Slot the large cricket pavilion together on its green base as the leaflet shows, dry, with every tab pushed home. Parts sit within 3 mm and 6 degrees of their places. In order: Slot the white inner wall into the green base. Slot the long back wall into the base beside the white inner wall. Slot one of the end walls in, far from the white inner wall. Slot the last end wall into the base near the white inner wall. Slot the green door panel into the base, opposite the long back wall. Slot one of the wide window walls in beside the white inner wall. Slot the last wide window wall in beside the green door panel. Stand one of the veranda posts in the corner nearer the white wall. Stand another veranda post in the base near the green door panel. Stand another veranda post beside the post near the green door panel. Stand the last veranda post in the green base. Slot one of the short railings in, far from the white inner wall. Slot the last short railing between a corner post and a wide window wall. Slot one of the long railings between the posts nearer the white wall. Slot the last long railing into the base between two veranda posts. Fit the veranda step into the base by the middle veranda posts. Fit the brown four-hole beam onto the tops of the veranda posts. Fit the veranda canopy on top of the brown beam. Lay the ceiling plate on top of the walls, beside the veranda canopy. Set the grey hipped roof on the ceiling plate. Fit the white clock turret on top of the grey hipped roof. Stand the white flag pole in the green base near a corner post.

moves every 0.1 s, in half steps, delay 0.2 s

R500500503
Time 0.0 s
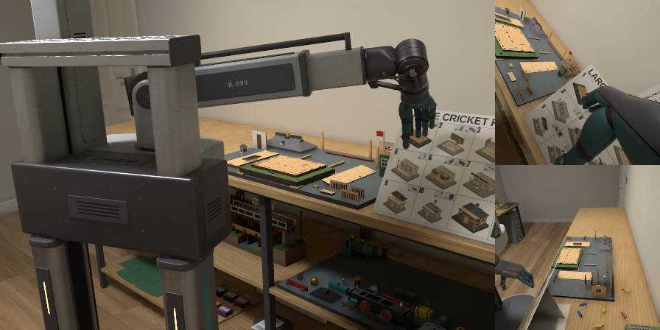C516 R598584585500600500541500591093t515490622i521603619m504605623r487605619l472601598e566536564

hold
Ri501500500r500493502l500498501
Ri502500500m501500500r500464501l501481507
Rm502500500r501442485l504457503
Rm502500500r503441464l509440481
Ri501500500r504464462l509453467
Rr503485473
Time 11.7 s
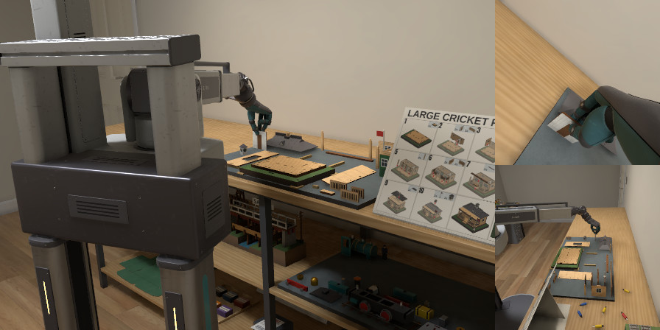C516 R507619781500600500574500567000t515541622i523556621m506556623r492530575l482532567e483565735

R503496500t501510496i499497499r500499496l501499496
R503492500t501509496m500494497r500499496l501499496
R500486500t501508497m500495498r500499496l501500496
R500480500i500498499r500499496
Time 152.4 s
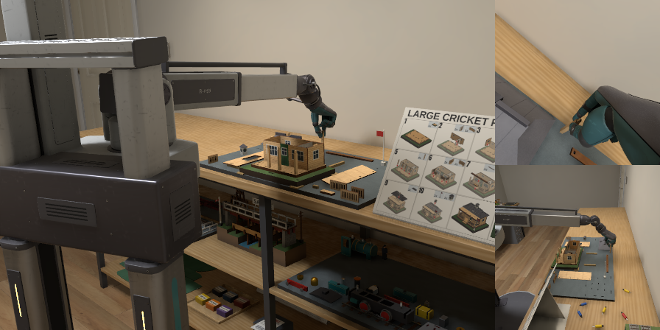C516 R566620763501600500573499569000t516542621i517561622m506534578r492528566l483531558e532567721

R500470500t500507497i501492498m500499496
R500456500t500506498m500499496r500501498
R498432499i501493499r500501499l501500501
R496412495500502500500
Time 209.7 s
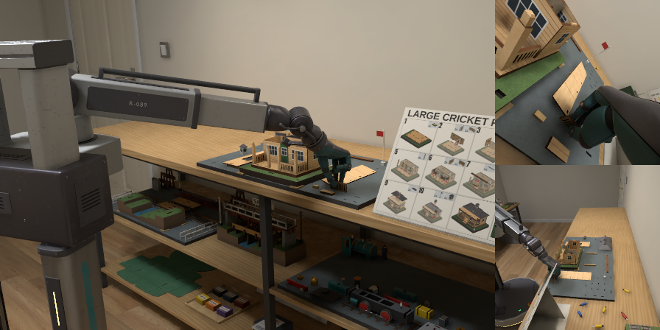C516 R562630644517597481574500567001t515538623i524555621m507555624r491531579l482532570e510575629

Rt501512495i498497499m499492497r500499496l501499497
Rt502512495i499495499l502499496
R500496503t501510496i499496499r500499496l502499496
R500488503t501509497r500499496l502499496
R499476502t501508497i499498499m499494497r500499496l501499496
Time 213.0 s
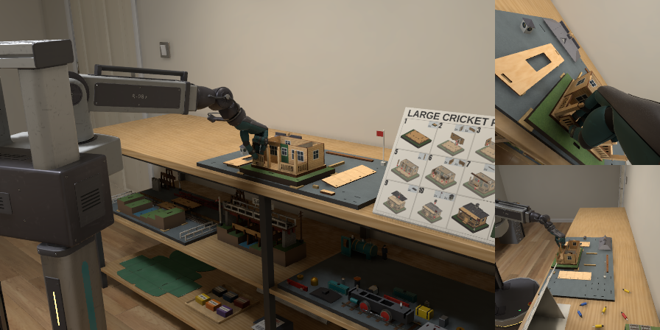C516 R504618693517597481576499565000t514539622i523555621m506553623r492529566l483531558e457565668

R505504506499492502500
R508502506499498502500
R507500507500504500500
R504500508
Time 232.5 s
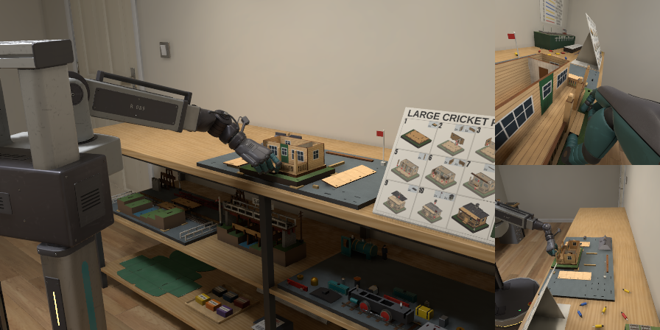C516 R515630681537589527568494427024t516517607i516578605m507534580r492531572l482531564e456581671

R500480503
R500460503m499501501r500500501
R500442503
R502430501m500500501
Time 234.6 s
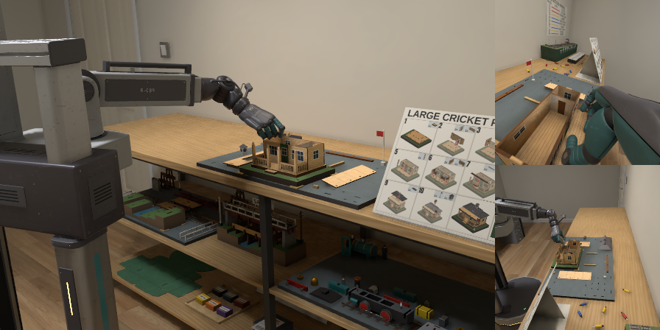C516 R520605695537589527568494427026t516516607i516579606m506536587r491531578l482532570e459561682

B559504500
B556504500
B550504500
B542503500
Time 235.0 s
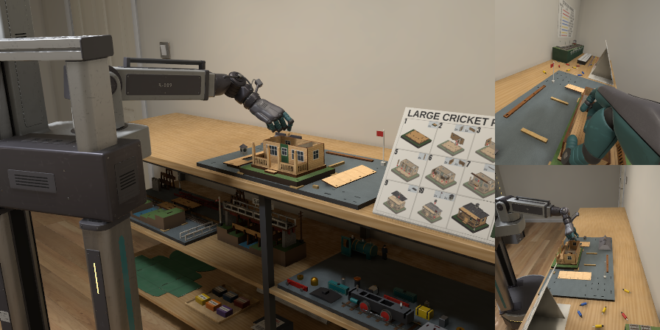C516 R528605719537589527568494427026t516516607i516579606m506536587r491531578l482532570e468561706

B532502500
B520501500
hold
hold
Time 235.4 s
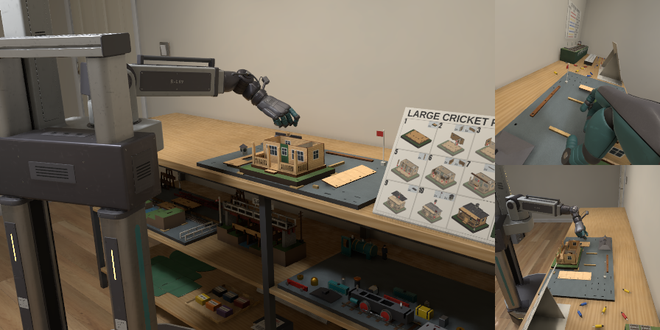C516 R534605735537589527568493427026t516516607i516579606m506536587r491531578l482532570e474561723

R505500496500496500500t500501500
R512506501500490500500t500502499i500499499
R523510502500482500500i500498499m500500499r500500499
R532514500499474502500i500499500m499500500
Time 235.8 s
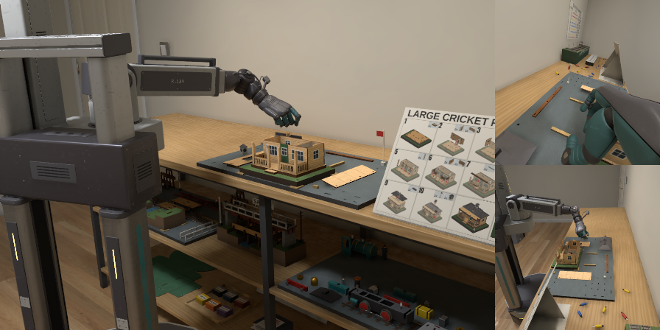C516 R535605735537589528570494429026t516517607i516579606m506536587r491531578l482532570e475561725

R537516499499468502500t500501500i500499500
R540518499499466502500t500504499i500496499m500499498r500500498l501500499
R540518499500466503500t500501500i500499500m501500500r500500499l500501501
R542518500500464503500t500503499i500497499m501500499l501500500
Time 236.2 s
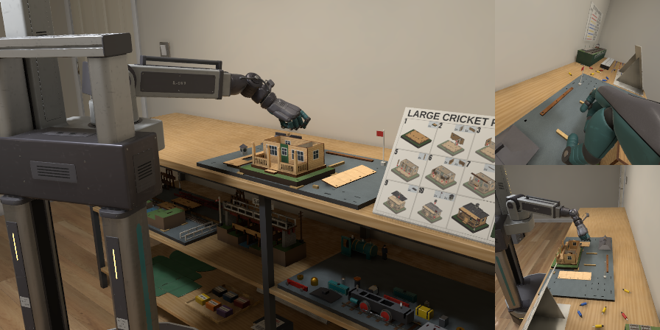C516 R542609735529589534583494444023t516519606i516578605m506536587r491531578l482532570e480563719

R543518498500464500500t500500499i500499501m500501501r500500501l500500501
R543520498500464500500t500501500i500498500r500499500
R542518500499464502500t501505499i501494499m500499498r500499497l501500499
R542518500499464502500t501502499i500498500m500500501r500500499l500501501
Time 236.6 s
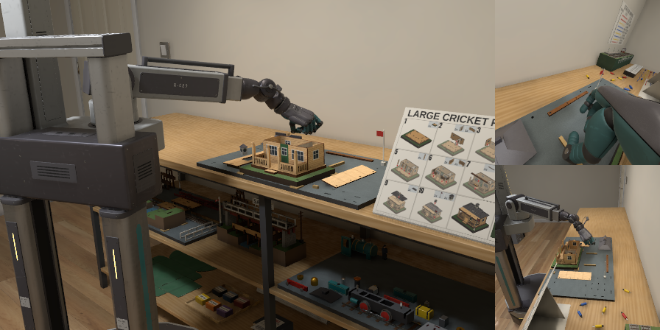C516 R550613735518590540595495469019t516521605i517575605m506536586r491531578l482532570e490566711

R543518501500464500500i500498500m500500501
R543520501502464501500t500504499i500496499m500499498r500500497l501500499
R542520500500466503500t500501500i500498501m500501501r500500501l501500501
R542518500499466502500t500502500i500498500m500501500r500499500l501500501
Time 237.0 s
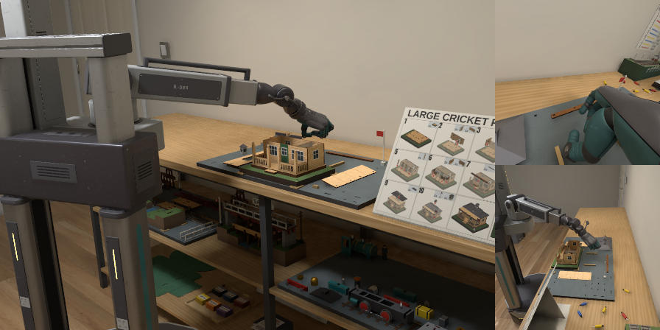C516 R559617735505590542600496495015t517524604i517572605m506536586r491531578l482532570e503569705

R543518501499464502500t500499500i500500501m500501502r500500501
R543520501500464503500t500500499i500498500
R543520501502464501500t501504499i501495499m500499498r500500497l500500499
R542518503500464500500t500502500i500497500m499500500r499500500l500501501
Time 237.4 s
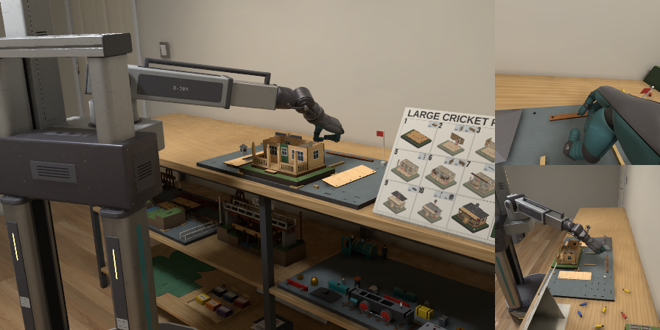C516 R568621735492591542598498522012t517526604i517569605m507536586r492531578l482532570e519572699

R540518502499464502500t500501500r499500500
R540518502499464502500t500503500i500497499m500500499r500500498l501500499
R540518502499468502500t500501501i500499500m500501501r501500500l501500501
R538516502500470503500t501500500i500498499l501500501
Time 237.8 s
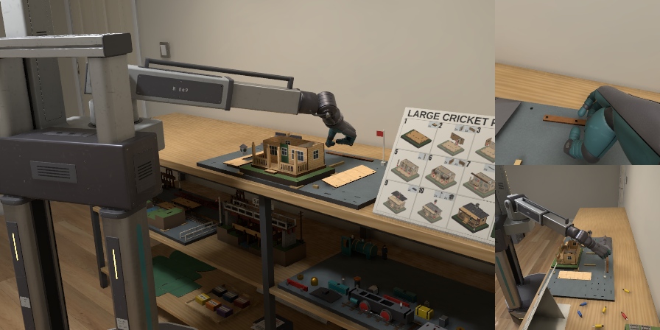C516 R577626735480591538588499548008t517528603i518566605m506536586r491531578l481532570e537576695

R530514502502474501500t501503499i501496499m500500499r500499498l501500499
R523514502500480500500t500501500i500500501m500500501r499500500l500500501
R515514503500488500500t500502499i500498499m500499500r500500499l500501500
R508514503500494500500t500500501i500502501m500500501r500500501l500501501
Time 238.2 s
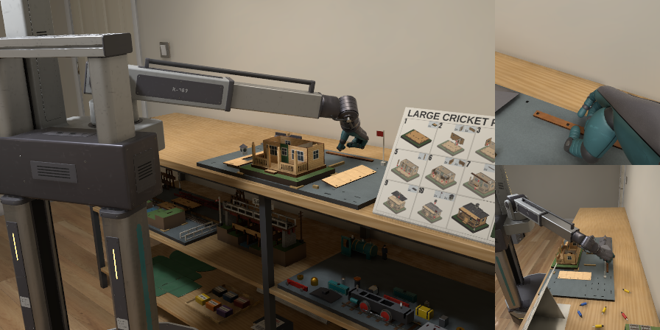C516 R584629735471590533575500566004t518531603i518563604m506536585r492531577l482532569e554580694

R502510501i500501500
hold
hold
hold
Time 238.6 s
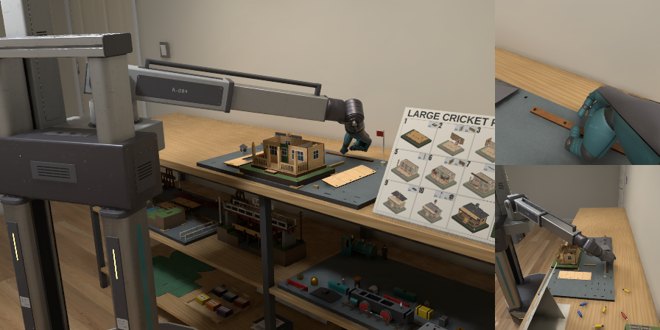C516 R586632735470590531572500569004t518531604i518564605m506536586r491531578l482533570e558583694

hold
R499504502
R496508502
R496510502
R498510503
R499510502
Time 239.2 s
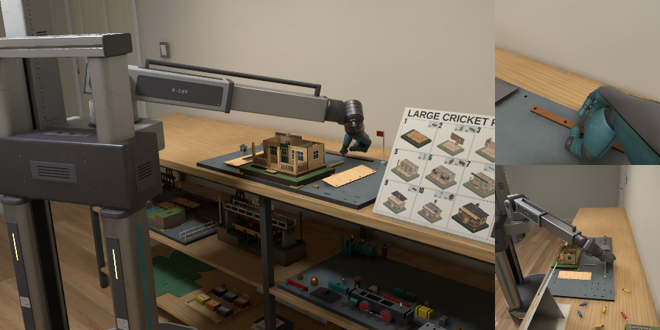C516 R585633735470590531572500569004t518531604i518564605m506536586r491531578l482533570e558583694

R499508502497500500500
R499508502
R499510502500500500500
R499510502
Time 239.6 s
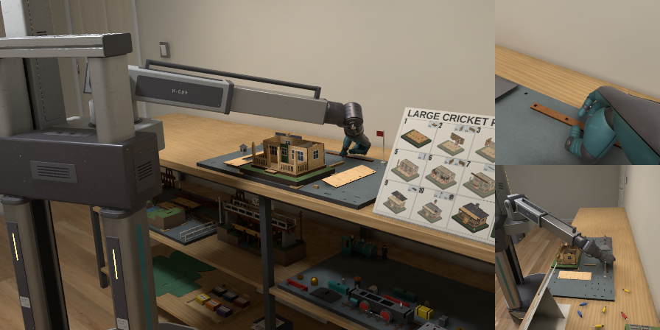C516 R585635735470590531572501569004t518531604i518564605m506536586r491531578l482533570e558585694

R500508503
R500506503
R499500502
Rt499500500i499501501
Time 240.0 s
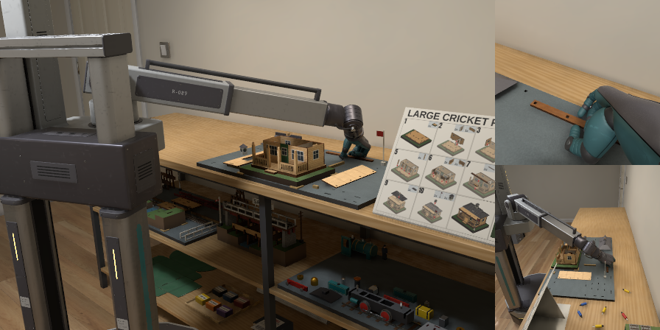C516 R585637735470590531572501569004t518531604i518564604m506536586r491531578l482533570e558587694

R500500503
Ri499501501
hold
Ri499502501
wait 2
Rt500501500i500499500
R500502503t500505500i500496499
hold
Ri501495499
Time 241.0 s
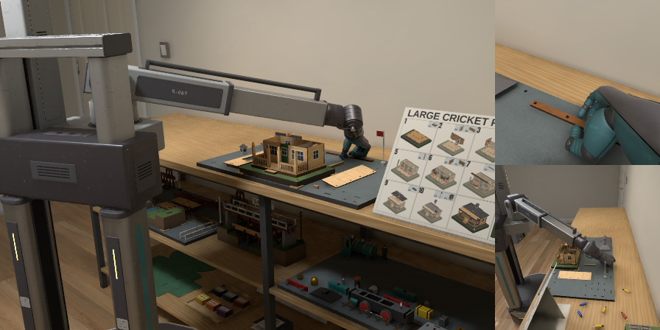C516 R585637735470590531572501569003t517532604i518563605m506536586r491531578l482533570e558587694

Rt500502500i501496499
Rt500498500i500499500
Rt500500499i500498499m500500499r500500498l501499499
Rt500502498m500498496r500499496l501499497
Rt500504498i500496498m500498496r500499496l501499496
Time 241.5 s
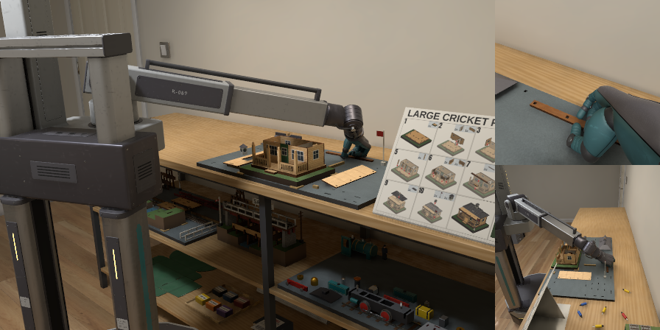C516 R585637735470590531572501569000t518535604i519559604m506536586r491531578l482533570e558587694

Rt500503499m500498496r500499496l501499496
R500502503t500502499i500498499m500498496r500499496l501499496
Rm500499496r500499496l501500497
Rr500499496
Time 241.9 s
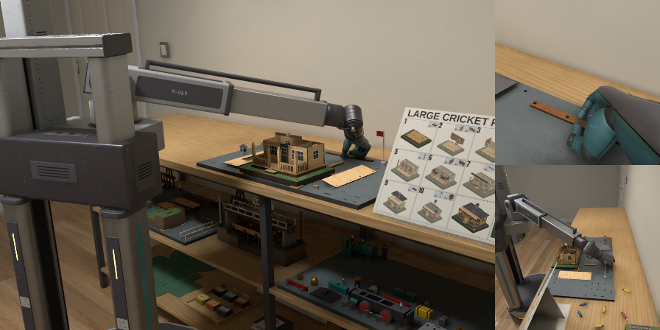C516 R585637735470590531572501569000t518536604i519558603m506534582r492530574l483531565e558587694

Rt500502499i500498500m500500497r500500497
Rt500503498i500497499m500500497r500500497l501500499
Rm500500497r500500497l501500498
Rm500500497r500500496
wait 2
R500498503
R500492503
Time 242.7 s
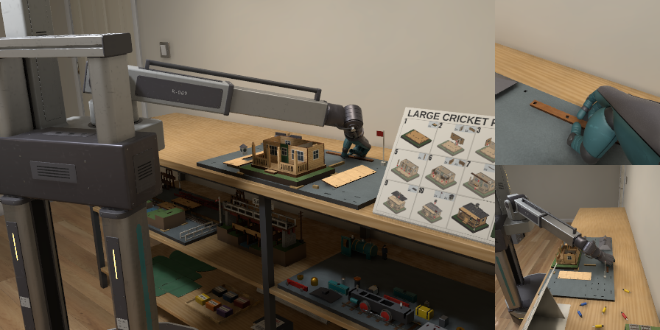C516 R585637735470590531572500569000t518536604i519558603m507533575r492529568l483531560e558587694

R499486502r500500498
R499476502t500501499i500498500m500500501r500500499l500500501
R499460502m500500502r499500500l500500502
R498450503t500500499i500498499m500500503r499500501l500500503
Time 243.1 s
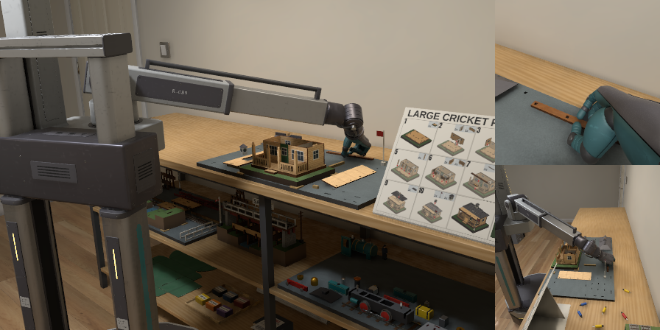C516 R585635735470590531572501569000t518537603i519558604m507533574r492529568l483531560e558585694

R499448504t500502499i501496498
R500454503
R499468502
R499482502
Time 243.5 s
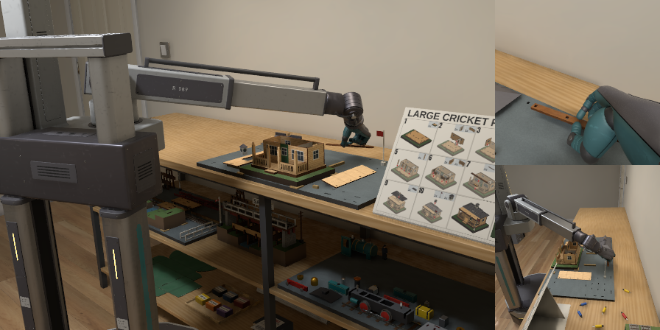C516 R585625735470590531572501569000t518537603i519558604m507533577r492529569l483531561e558577694

R500492503
hold
hold
hold
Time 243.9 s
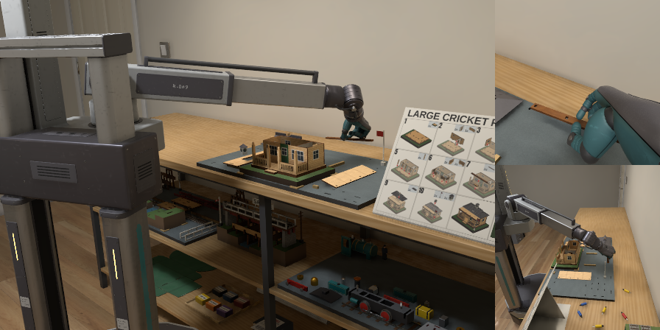C516 R585620735470590531572501569000t518537604i519558604m507533577r491529570l483531562e558572694

B500503500
B498513500
B496527500
B495539500
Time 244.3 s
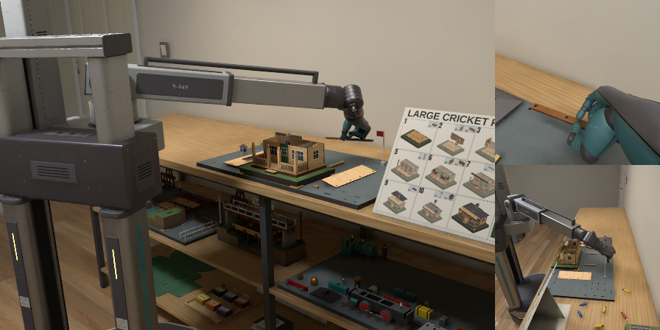C516 R584621735470590531572501569000t518537604i519558604m507533577r491529570l483531562e557572694

B495547500
B494553500
B493554501
B493551501
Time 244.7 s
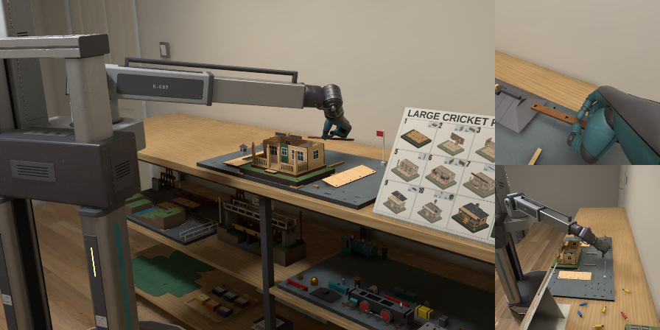C516 R566620741470590531572501569000t518537604i519558604m507533577r491529570l483531562e541572699

B494544500
B496534500
B498521500
hold
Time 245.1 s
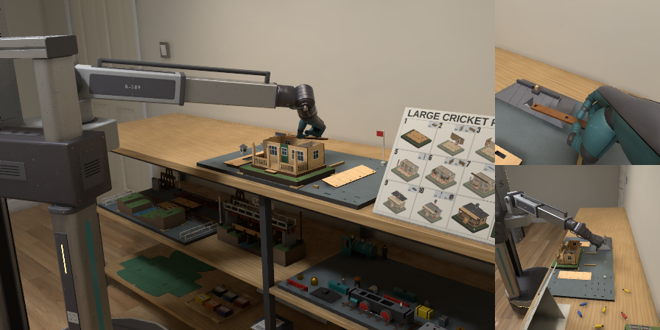C516 R546620747470590531572500569000t518537604i519558604m507533577r491529570l483531562e521572706

hold
R503502500
hold
hold
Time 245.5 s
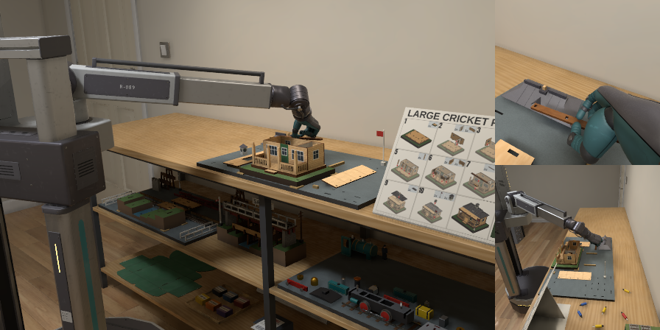C516 R543621748470590531572501569000t518537604i519558604m507533577r491529570l483531562e516573707

hold
hold
R499488502
R499472502
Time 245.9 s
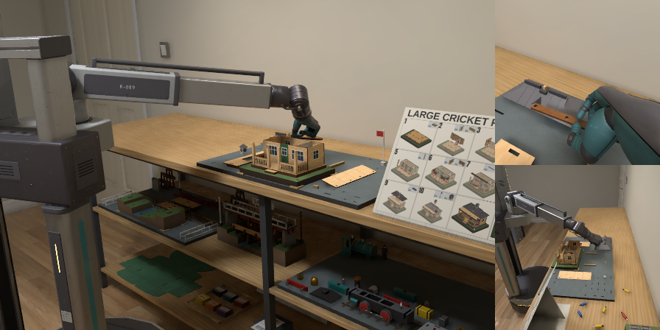C516 R543620748470590531572501569000t518537604i519558604m507533577r491529570l483531562e516572707

R498448499
R496432492
R484432467502500501500
R474444440
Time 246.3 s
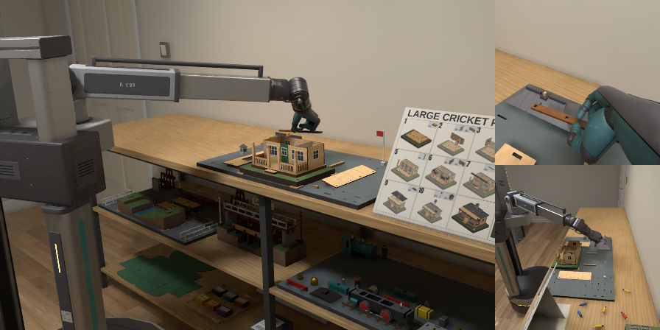C516 R543612748470590531572501569000t518537604i519558604m507533577r491529570l483531562e515567707

R467468422502500504500
R464490413
R463500407502498504500t500503498
R463500407504498505500t500504498m500500499r500500498
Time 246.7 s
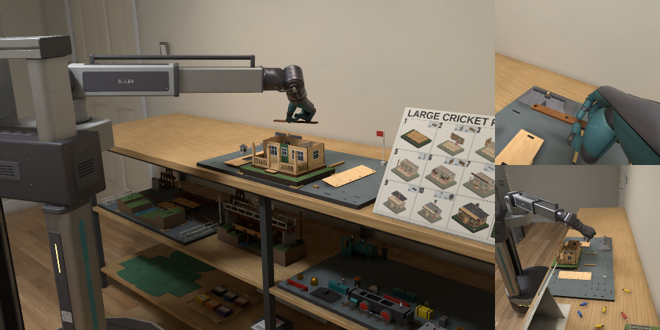C516 R537602733469589532573501569000t518537604i519558604m507533577r491529570l483531562e510557696

R463500407i500496498m500500498r500500497l501500500
R463502407502500504500m500500497l501500499
R463502407502500504500i501495497r500500497l501500498
R464502408502498504500m500500498r500500497
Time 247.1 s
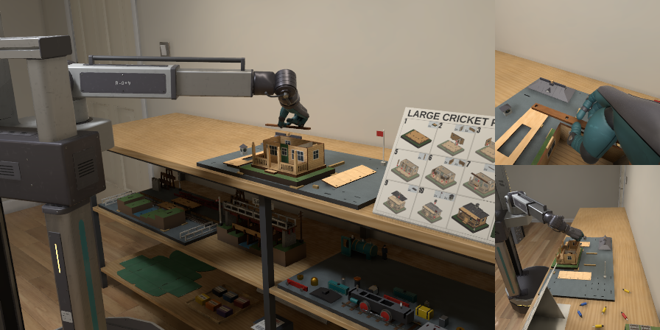C516 R529602712467588534572500569000t518537604i519558604m507533576r492529569l483531561e503557677

R465502411502498504500r500500497
R468502418
R475510435500500503500
R481518457
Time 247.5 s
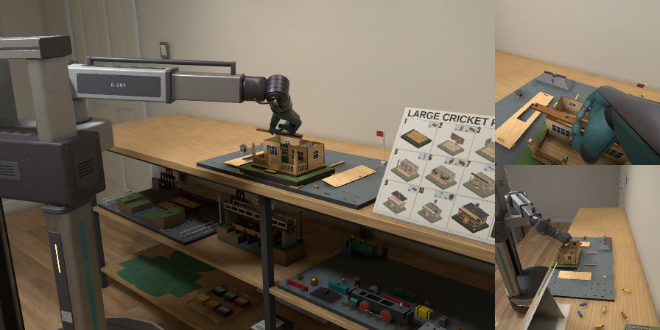C516 R521602692465586536572500569000t518536604i519558604m507533574r492529567l483531559e496558659

R491522479i500496498
R497518493499498502500t500503498i500497499m500500501r500501500l501500502
R500510500m500500503r500501501l501500503
Rr500500502l500500504
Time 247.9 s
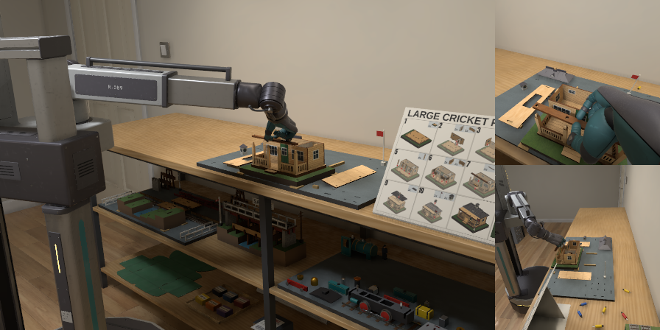C516 R517606684464586537572501569000t518536604i519558604m507533574r492529567l483531559e492561650

Rm500500503
hold
hold
hold
